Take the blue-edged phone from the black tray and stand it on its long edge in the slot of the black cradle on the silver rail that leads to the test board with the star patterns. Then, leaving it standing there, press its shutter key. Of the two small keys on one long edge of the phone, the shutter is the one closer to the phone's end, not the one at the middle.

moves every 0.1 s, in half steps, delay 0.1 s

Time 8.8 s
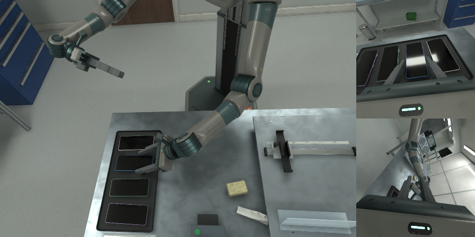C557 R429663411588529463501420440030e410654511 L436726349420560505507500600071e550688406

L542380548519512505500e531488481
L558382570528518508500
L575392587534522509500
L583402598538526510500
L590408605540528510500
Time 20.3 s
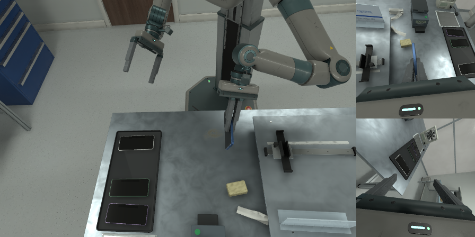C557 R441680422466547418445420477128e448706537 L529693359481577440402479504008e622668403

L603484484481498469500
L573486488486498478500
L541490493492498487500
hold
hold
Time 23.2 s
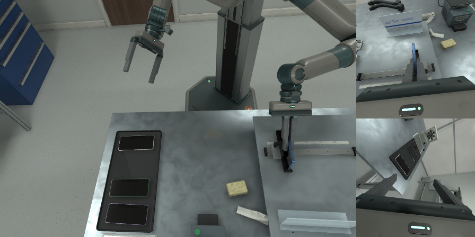C557 R441680422466547418445420477128e448706537 L577706344497571430400500505008e654663433

L501504504500500500518
hold
hold
hold
L501494504
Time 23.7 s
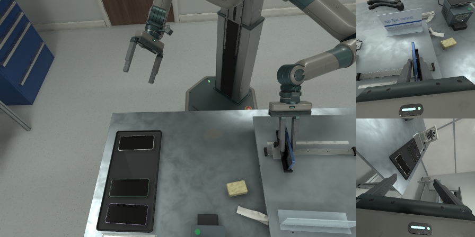C557 R441680422466547418445420477128e448706537 L577707344497571430400501505026e654664433

L503480518
L503464534
L502448552
L504438562e517486516
L504438562e514486514
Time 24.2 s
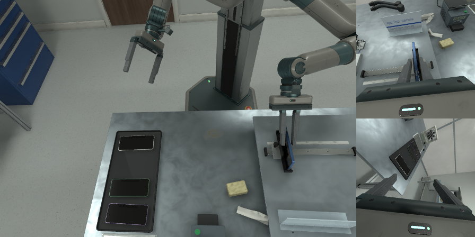C557 R441680422466547418445420477128e448706537 L578702349497571430400500505026e655663435

L503444554e511486508
L502462538e507492505
Le504496501
hold
L501496504500500500474
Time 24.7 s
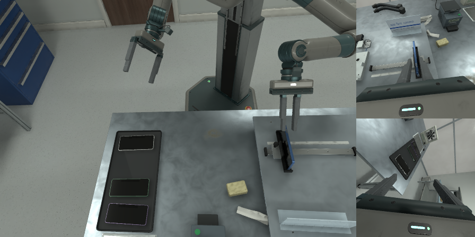C557 R441680422466547418445420477128e448706537 L578694358497571430400500505026e657661437

hold
hold
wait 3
L500506502
L500512502
L500520502498498500500
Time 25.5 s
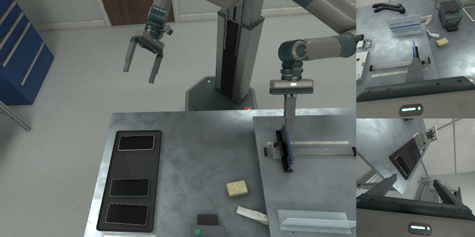C557 R441680422466547418445420477128e448706537 L578694358497571430400500505000e657661437

L498520502
L498514502
hold
hold
hold
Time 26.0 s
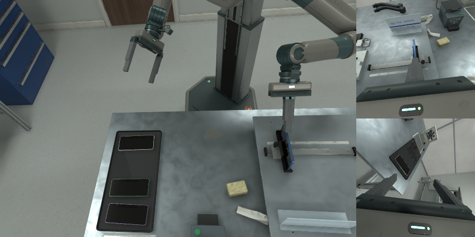C557 R441680422466547418445420477128e448706537 L578697358497570429400500504000e657663438

L500480502e502486488
L502450500502500500540e502474475
L501414492502500500540e499462458
L499388484500500500540e495456446
L498382476500500500540e492452440
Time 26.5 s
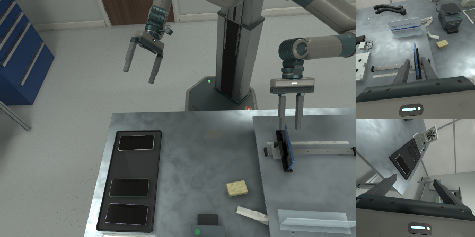C557 R441680421466547418445420477128e448706537 L578689357497571430400500504053e657660436

L497386470500500500540
L497404470500500500540
L498424476500500500533
L500452486
hold
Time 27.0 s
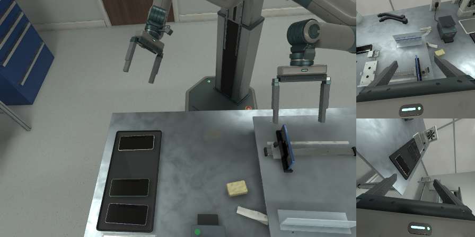C557 R441680421466547418445420477128e448706537 L578669351497571430400500504128e655651424

hold
L500494502
hold
hold
hold
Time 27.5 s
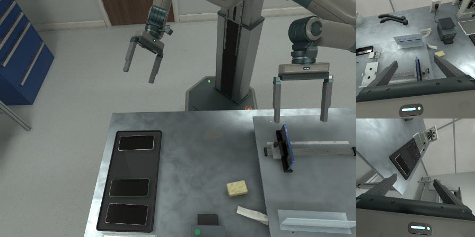C557 R441680422466547418445420477128e448706537 L578668350497571430400500504128e654651423

hold
hold
hold
hold
hold
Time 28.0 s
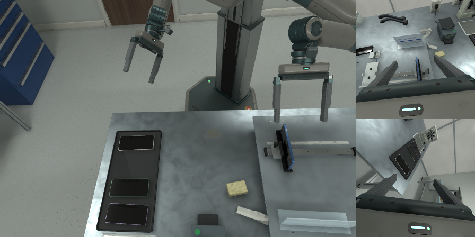C557 R441680422466547418445420477128e448706537 L578668350497571430400500504128e654651423

done
